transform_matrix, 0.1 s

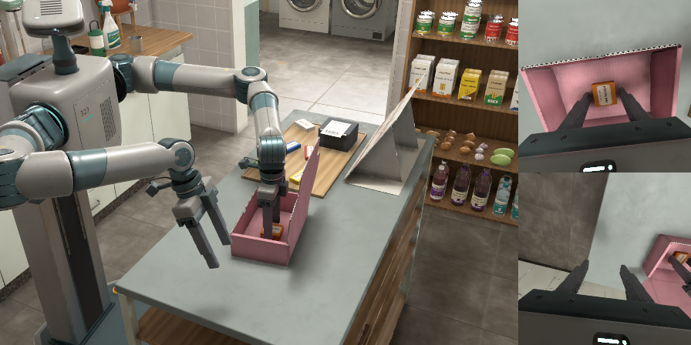R 629 -314 180, 35 1 -94, -2 100 0, 75. L 660 -3 31, 0 1 -100, -2 100 1, 69. Base. Camera 1033 -1204 992, -28 81 -52, 95 31 -1
right matrix: -0.937 -0.023 0.348 0.629 -0.023 1.000 0.005 -0.314 -0.348 -0.003 -0.938 0.180; gripper: 0.075
left matrix: -1.000 -0.022 0.000 0.660 -0.022 1.000 0.007 -0.003 0.000 0.007 -1.000 0.031; gripper: 0.069
base: 0.000 0.000 0.000

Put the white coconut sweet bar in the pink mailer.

right matrix: -0.937 -0.023 0.348 0.629 -0.023 1.000 0.005 -0.314 -0.348 -0.004 -0.937 0.181
left matrix: -1.000 -0.022 -0.001 0.659 -0.022 1.000 0.007 -0.001 0.001 0.007 -1.000 0.078
